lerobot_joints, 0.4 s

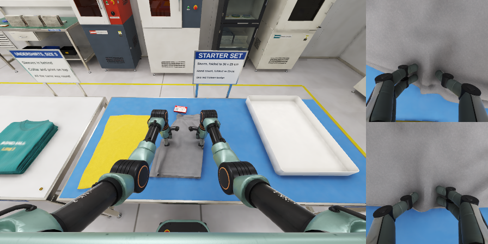R joints 35 -12 50 -5 -83 8, 592 -102 19, 4 10 -99, 100 -1 3, 34, tips 0 -25 144, 12 25 146, -12 26 146. L joints 36 -13 48 -5 -82 7, 594 91 19, 3 -10 -99, -100 1 -4, 33, tips 0 25 144, 12 -25 146, -12 -25 146. Torso joints 799. Base. Head 0 50. Camera 129 0 756, 64 0 -77, 0 -100 0
{"right_j1.pos": 34.8, "right_j2.pos": -11.9, "right_j3.pos": 50.0, "right_j4.pos": -4.5, "right_j5.pos": -82.6, "right_j6.pos": 7.6, "right_grip.pos": 27, "right_thumb_x.pos": 0.0, "right_thumb_y.pos": -25.2, "right_thumb_z.pos": 144.1, "right_index_x.pos": 11.5, "right_index_y.pos": 25.2, "right_index_z.pos": 146.2, "right_middle_x.pos": -11.5, "right_middle_y.pos": 26.4, "right_middle_z.pos": 145.7, "left_j1.pos": 35.8, "left_j2.pos": -12.7, "left_j3.pos": 47.9, "left_j4.pos": -4.6, "left_j5.pos": -81.6, "left_j6.pos": 7.4, "left_grip.pos": 26, "left_thumb_x.pos": 0.0, "left_thumb_y.pos": 25.0, "left_thumb_z.pos": 143.9, "left_index_x.pos": 11.5, "left_index_y.pos": -25.4, "left_index_z.pos": 146.1, "left_middle_x.pos": -11.5, "left_middle_y.pos": -25.4, "left_middle_z.pos": 146.0, "t1.pos": 799.0, "forward.pos": 0.0, "left.pos": 0.0, "turn_left.pos": 0.0, "pan.pos": 0.1, "tilt.pos": 50.1}

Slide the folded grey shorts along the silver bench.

{"right_j1.pos": 35.2, "right_j2.pos": -11.8, "right_j3.pos": 48.7, "right_j4.pos": -4.3, "right_j5.pos": -82.0, "right_j6.pos": 7.7, "right_grip.pos": 36, "right_thumb_x.pos": 0.0, "right_thumb_y.pos": -31.5, "right_thumb_z.pos": 145.2, "right_index_x.pos": 11.5, "right_index_y.pos": 31.2, "right_index_z.pos": 146.4, "right_middle_x.pos": -11.5, "right_middle_y.pos": 31.4, "right_middle_z.pos": 146.9, "left_j1.pos": 36.1, "left_j2.pos": -12.6, "left_j3.pos": 46.7, "left_j4.pos": -4.5, "left_j5.pos": -80.9, "left_j6.pos": 7.5, "left_grip.pos": 36, "left_thumb_x.pos": 0.0, "left_thumb_y.pos": 32.6, "left_thumb_z.pos": 145.4, "left_index_x.pos": 11.5, "left_index_y.pos": -30.5, "left_index_z.pos": 146.3, "left_middle_x.pos": -11.5, "left_middle_y.pos": -30.4, "left_middle_z.pos": 146.1, "t1.pos": 798.4, "forward.pos": 0.0, "left.pos": 0.0, "turn_left.pos": 0.0, "pan.pos": 0.1, "tilt.pos": 50.1}
